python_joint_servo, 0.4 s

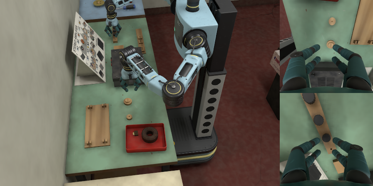R joints 73 70 -89 82 86 -74 -147, 477 -452 868, 0 0 -100, -94 35 0, 30, tips 18 -23 131, 19 23 131, -19 23 131, -19 -24 131. L joints 70 58 -70 122 82 -98 -119, 403 204 974, 0 0 -100, 100 0 0, 31, tips 19 23 131, 19 -23 131, -19 -24 131, -19 23 131. Torso joints 720. Base. Camera 428 1248 2030, -5 -68 -73, -99 11 -4
right.servo_j([1.272, 1.227, -1.553, 1.429, 1.506, -1.297, -2.572])
right.gripper.move(0.030)
right.move_thumb(0.018, -0.023, 0.131)
right.move_index(0.019, 0.023, 0.131)
right.move_middle(-0.019, 0.023, 0.131)
right.move_ring(-0.019, -0.024, 0.131)
left.servo_j([1.216, 1.015, -1.223, 2.123, 1.433, -1.705, -2.075])
left.gripper.move(0.031)
left.move_thumb(0.019, 0.023, 0.131)
left.move_index(0.019, -0.023, 0.131)
left.move_middle(-0.019, -0.024, 0.131)
left.move_ring(-0.019, 0.023, 0.131)
torso.move(0.720)
base.move(0.000, 0.000, 0.000)

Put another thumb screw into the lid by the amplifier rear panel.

right.servo_j([1.247, 1.214, -1.558, 1.411, 1.502, -1.265, -2.576])
right.gripper.move(0.031)
right.move_index(0.019, 0.024, 0.131)
left.move_index(0.019, -0.024, 0.131)
left.move_middle(-0.019, -0.023, 0.131)
